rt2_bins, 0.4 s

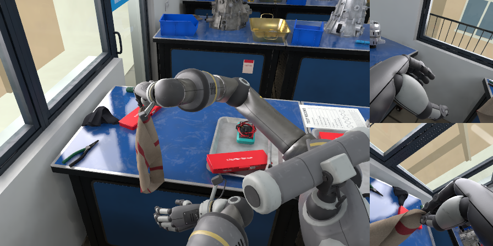R 770 -255 364, 18 -44 -88, 75 -52 41, 0, tips 14 30 105, 20 40 105, 5 40 105, -9 36 47, -18 35 42. L 646 -29 190, 60 -60 -53, -74 -66 -10, 50, tips 13 -8 105, 18 -70 106, 3 -71 105, -10 -71 102, -23 -72 92. Camera 502 497 845, 15 -81 -57, -98 -18 0

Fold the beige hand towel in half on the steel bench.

0 128 142 133 129 129 117 255 128 128 128 128 128 128 128 128 128 128 128 128 128 128 128 130 128 129 118 121 128 97 128 128 128 128 128 128 128 128 128 128 128 128 128 128 128
